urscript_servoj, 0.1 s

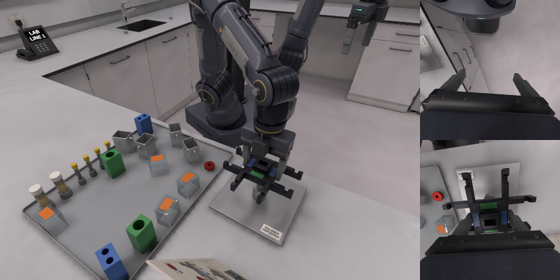R joints -16 16 -32 97 -12 64 61, 429 -334 1035, 0 0 -100, 94 33 0, 78. L joints -45 7 -13 86 -15 98 32, 356 125 1226, 0 0 -100, 0 100 0, 110. Torso joints 530. Base. Camera 706 -691 1471, -64 46 -62, 60 80 -2
servoj([-0.2794, 0.2835, -0.5537, 1.6974, -0.2094, 1.1238, 1.0698]) # right
rq_move(75) # right
servoj([-0.7872, 0.1293, -0.2227, 1.4931, -0.2681, 1.7096, 0.5514]) # left
rq_move(0) # left
set_torso([0.530])
set_base([0.000, 0.000, 0.0000])

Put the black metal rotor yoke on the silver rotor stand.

servoj([-0.3010, 0.2831, -0.5732, 1.6985, -0.2047, 1.1260, 1.0699]) # right
rq_move(98) # right
set_base([0.000, 0.000, 0.0003])
